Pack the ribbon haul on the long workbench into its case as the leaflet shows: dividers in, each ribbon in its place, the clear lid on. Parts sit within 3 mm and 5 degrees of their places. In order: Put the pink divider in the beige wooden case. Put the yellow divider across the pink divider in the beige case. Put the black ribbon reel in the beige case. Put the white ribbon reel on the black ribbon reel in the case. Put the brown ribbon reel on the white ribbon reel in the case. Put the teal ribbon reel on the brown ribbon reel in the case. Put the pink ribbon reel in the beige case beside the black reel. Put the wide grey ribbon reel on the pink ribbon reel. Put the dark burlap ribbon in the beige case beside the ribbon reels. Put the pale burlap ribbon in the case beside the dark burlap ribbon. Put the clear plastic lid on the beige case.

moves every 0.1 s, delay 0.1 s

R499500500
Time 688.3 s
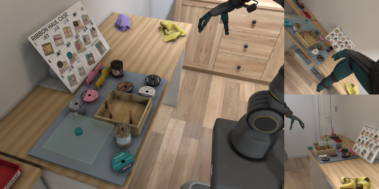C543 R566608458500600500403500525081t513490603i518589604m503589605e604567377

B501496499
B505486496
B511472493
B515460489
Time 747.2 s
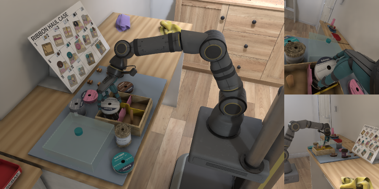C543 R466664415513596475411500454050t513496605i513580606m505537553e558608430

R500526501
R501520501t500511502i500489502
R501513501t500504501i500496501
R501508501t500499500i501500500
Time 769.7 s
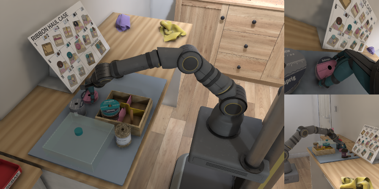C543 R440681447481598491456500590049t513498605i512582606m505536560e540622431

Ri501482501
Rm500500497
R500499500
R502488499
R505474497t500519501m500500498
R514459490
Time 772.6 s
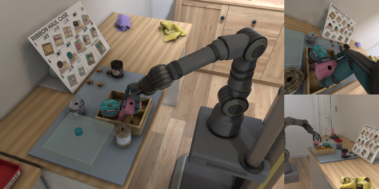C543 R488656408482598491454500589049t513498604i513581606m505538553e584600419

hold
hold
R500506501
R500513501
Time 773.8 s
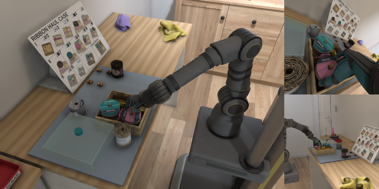C543 R488672408482598491454500589048t514499604i513581606m505538553e579600419

R500517501t500505501i500496501
R500510501t500499500i500501500
Rt500499500i500501500
Rt500498500i500501500
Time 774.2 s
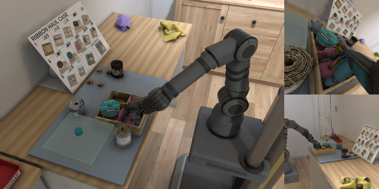C543 R488679408482598491454500589051t514497604i513583605m505538553e576601419

Rt500498500i500502500
Rt500494499i500504499m500500501
Rt500495499m500499505
Rt499497500i500501500m500500505
Rm500500505
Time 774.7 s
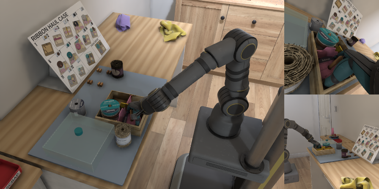C543 R488679408482598491454500589057t513492604i513586605m505537554e576601420

Rm500500505
R500498500
R500487500m500500503
R500475500
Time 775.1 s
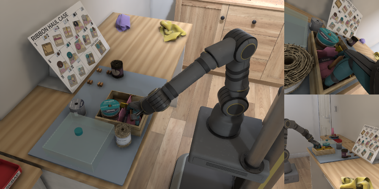C543 R488679408482598491454500589058t512492604i513587604m505537561e576601419

R499463501t501499500
R497457502
R486453506499499502500
R473454510498497504500
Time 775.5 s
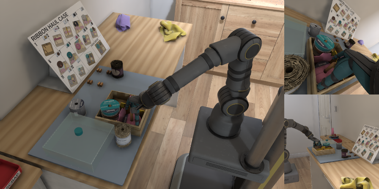C543 R488670408482598491454500589058t512492604i513587604m505537562e580600419

R456462516497496505500
R444472520496495506500
R436483524496495507500
R432490525496495508500
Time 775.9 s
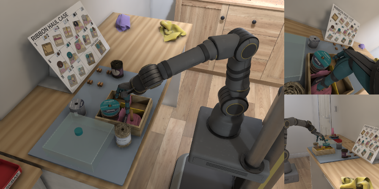C543 R477657412478597487451500587059t513491604i513587604m505537562e576601420

R430497525495496508500e451517515
R430502526495496508500
R432508525495496508500
R437513523496495508500
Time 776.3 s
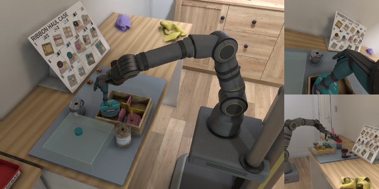C543 R455655419472594482447501585059t513491604i513587604m505537562e561606424

R450517519497496506500
R463519514498497505500
R478515509
hold
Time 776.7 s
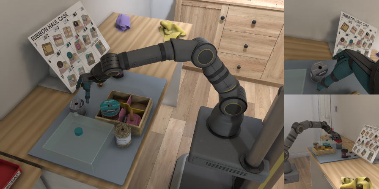C543 R438659425467592477443500582059t513491604i513587604m505537562e548614428

hold
hold
hold
hold
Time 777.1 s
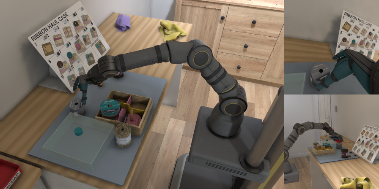C543 R436661426466591476443500582059t513491604i513587604m505537562e546615429

R497507498
R495515496
R492521494
R492523494
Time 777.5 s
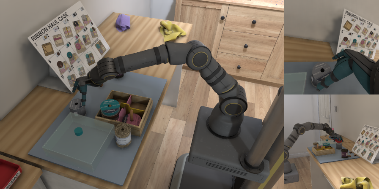C543 R434664425465591476443500582059t513491604i513587604m505537562e546616428

R492521495
R493517496t500503501i500495501
R495512497t500508501i500489501
R497507499t500512501i500487501
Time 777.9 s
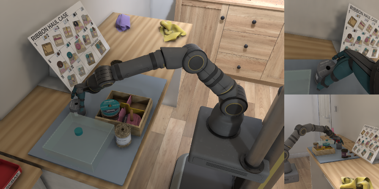C543 R432671424466591476443500582056t513492604i513584605m505537562e542619427

Rt500511500i500489500
Rt499509499i500497499
Rt499499500
Rt500505501i500493501m500500498
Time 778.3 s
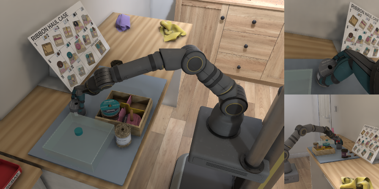C543 R431672423465591476443500582041t513503604i512575605m505537562e542620427

Rt501511501i501485500m500500497
Rt501515500i501484500
Rt501516500i501484499m500500497
Rt501517500
Ri501484499m500500497
hold
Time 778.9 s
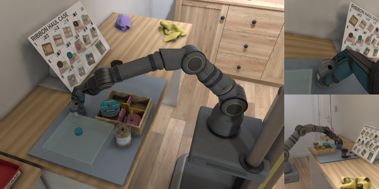C543 R431672423465591476443500582040t513503605i512573606m505537557e542620427

R501497500
R504486500m500500498
R509472498499501500500
R520458496499502500500
R531449493500503500500m500500498
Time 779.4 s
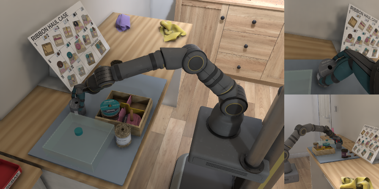C543 R432669423465591476443500582040t513503605i512573606m505537555e543619427

R543447490500503500500
R550449488500503500500
R556453486500504500500
R559457486
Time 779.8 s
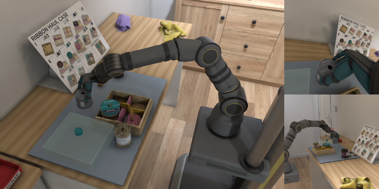C543 R441655421464590477445500584040t513503605i512573606m505537553e554610425

R563461485500504499500
R565466484500504499500
R568474483500504499500
R569484483500504499500
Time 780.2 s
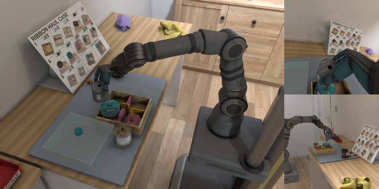C543 R462640415463590478449499586040t513503605i512573606m505537553e572602422

R563502485500504499500
R554520487
R538530492500503499500
R524532495
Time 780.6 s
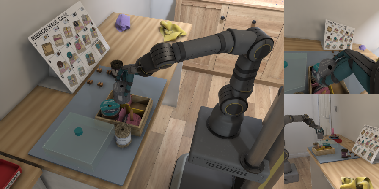C543 R482639410462590480452499588040t513503605i512573606m505537553e590600419

R512523498
hold
R501505501
R500502501500500499500
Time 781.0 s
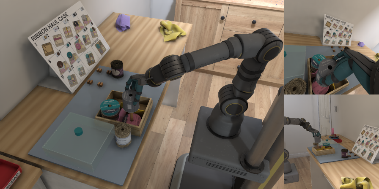C543 R488647408462590481454499589040t513503605i512573606m505537553e595600418

hold
hold
R499505501
R499511502
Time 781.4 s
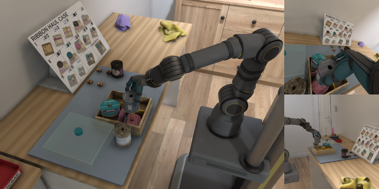C543 R488647408463591481454500589040t513503605i512573606m505537553e595600418

R499515502
R500518501
R500522501500500499500
R500527501
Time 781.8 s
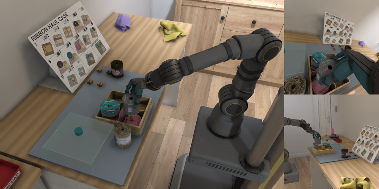C543 R488651408463591481454500589040t513503605i512573606m505537553e594600418

R500530501
R500531501
R500526501
R500521501t500512500i501488500m500501500
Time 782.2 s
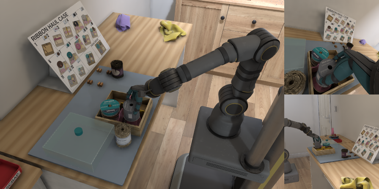C543 R488660408463591481454500589040t513503605i512573606m505537553e592600418

R500514500t500504500i500496500m500501500
Rt500499500i500501500m500499500
R499503501t500499500i500501500m500499500
Rt500498500i500502500
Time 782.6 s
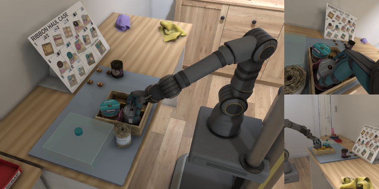C543 R488666408463591481454500589042t513501605i512574606m505538553e591600418

Rt500498500i500502500
R500500501t500496500i500506500m500500501
Rt500496500i500507500m500500505
Rt500498500m500499506
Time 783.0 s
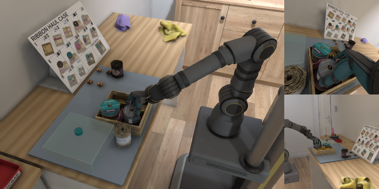C543 R488666408463591481454500589046t513498605i512577606m505537553e590600418

Rm500499506
Rm500500504
R499498501m500501503
R499488503
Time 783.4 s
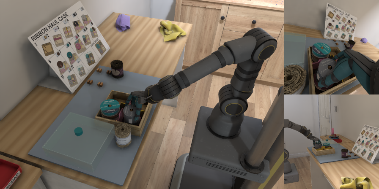C543 R488666408463591481454500589050t513496605i512582605m505536560e591600418

R498477508t500497500i500503500
R495471525500501500500
R492472543
R488478559500502500500t500499500
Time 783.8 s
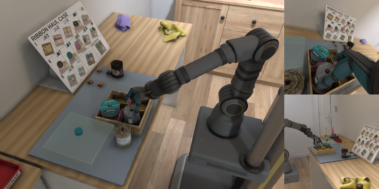C543 R488661411463591481454500589054t512494605i512585605m505537562e592600418

R487483567500503500500
R486487571500503501500
R486490573500503501500
R486492573500503501500
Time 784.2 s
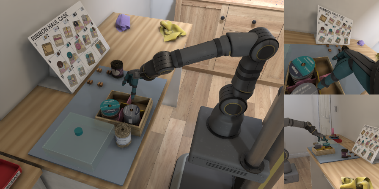C543 R484655430463591481456501590055t512493604i512584606m505537562e592600419

R486494574500503500500
R486496574500503500500
R486498574501503500500
R486500574501503501500
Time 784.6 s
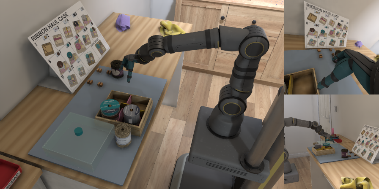C543 R480652452463591482459501591055t512493604i512584605m505537562e586600422

R486502573501503501500
R487504571500503501500
R488507566500503500500
R490511554
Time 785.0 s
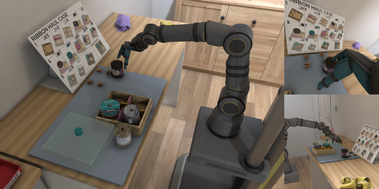C543 R475653475462591484461500592055t512493604i512584605m505537562e577601428

R492513541
R495511525501501501500
hold
hold
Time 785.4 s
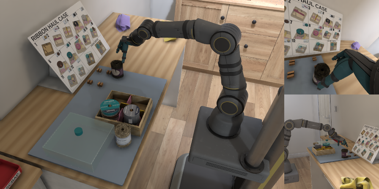C543 R473656489462591484463501593055t512493604i512584605m505537562e569603434

hold
hold
hold
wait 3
R500500500
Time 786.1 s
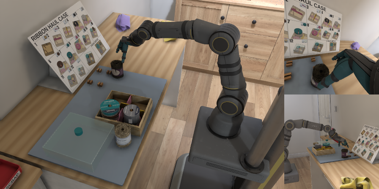C543 R473657491461591485463500593055t512493604i512584605m505537562e569604434

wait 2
R497507498
R494515497
R491521496
R490523497
R491522497
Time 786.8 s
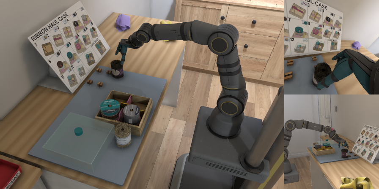C543 R471660490461591485463500593055t512493604i512584605m505537562e568604434

R493518497t500503500i500499500
R495513498t500509500i500493500
R497507499t500512500i500491500
Rt500511500
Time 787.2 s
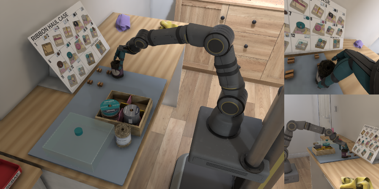C543 R469666489461591485464500593049t513497605i512580606m505537562e565605435

Rt500510500i500493499
Rt500501500i500502500
Rt501506500i501496500m500500499
Rt501512499i501489500m500500497
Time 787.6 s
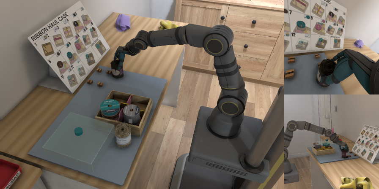C543 R468667489461591485464500593038t512505605i512575605m505537562e564605435

Rt501516499i502484500
Ri501485500m500500497
Rt500517499i501482499m500500497
hold
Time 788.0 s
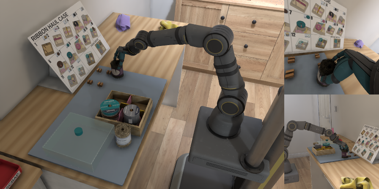C543 R468667489461591485464500593036t513507605i513574606m505537559e564605435

Rt501517498m500500497
R500498499
R500489495
R501478489499498500500m500500498
R503469475500496500500
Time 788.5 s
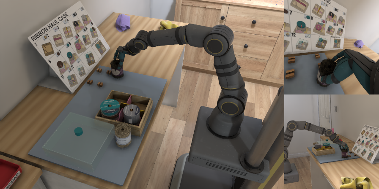C543 R468667488461591485464500593036t512507605i513574606m505537555e565605435

R505464461500493500500
R506465449500492500500m500501499
R507467443500491500500
R507470439500490499500
